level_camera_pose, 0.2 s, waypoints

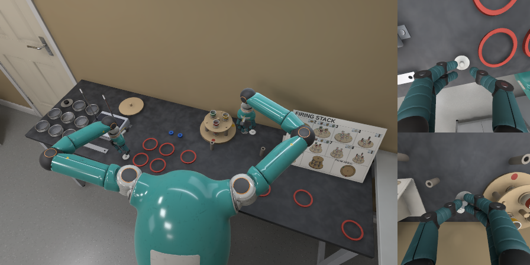R 199 1035 842, 4 100 -2, -93 5 36, 2, tips 0 -11 145, 12 8 146, -12 9 147. L -472 1140 791, 4 100 -3, 80 -5 -59, 21, tips 0 20 145, 12 -19 146, -12 -19 147. Base. Camera 1200, -4 78 62, 100 5 0
R550759460504600498407505536002t500500500i500500500m500500500 L382785448504600497580495441021t500500500i500500500m500500500 B500500500

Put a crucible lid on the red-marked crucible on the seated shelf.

R540759470504600499407504536000t500502499i500500499m500499500 L381787447503600497580495441022
